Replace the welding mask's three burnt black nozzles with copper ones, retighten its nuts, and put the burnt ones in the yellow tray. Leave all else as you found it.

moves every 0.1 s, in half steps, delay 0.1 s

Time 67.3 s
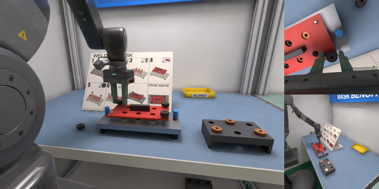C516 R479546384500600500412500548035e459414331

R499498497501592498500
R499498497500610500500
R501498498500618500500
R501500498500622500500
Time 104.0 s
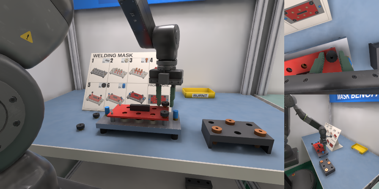C516 R522546376500600500588500452036e481418331

R499498497500620500500
R498498499500622500500
R498500499500622500500
R498498499500620500500
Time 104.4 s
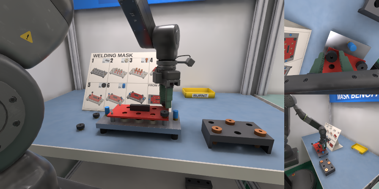C516 R522546376500600500518500402036e481418331

R499498497500620500500
R498498499500622500500
R498500499500622500500
R498498499500620500500
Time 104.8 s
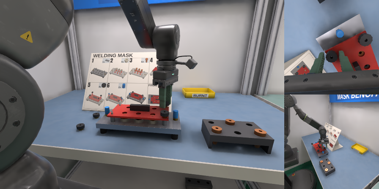C516 R522546376499600500435500424036e481418331

R499498497500618500500
R499498497500602500500
R498500499500578500464
R498498499499544497500
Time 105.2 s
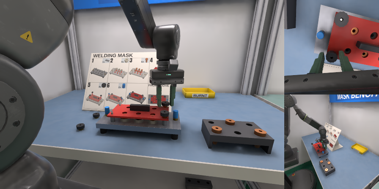C516 R522546376499600500400499493036e481418331

hold
R498498499500502500500
hold
R499500497
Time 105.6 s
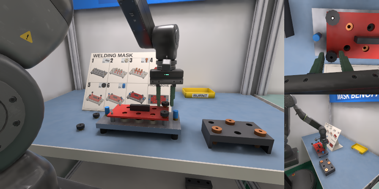C516 R522546376500600500400500506036e481418331

hold
hold
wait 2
R498498496500470500500
R498498496500438500500
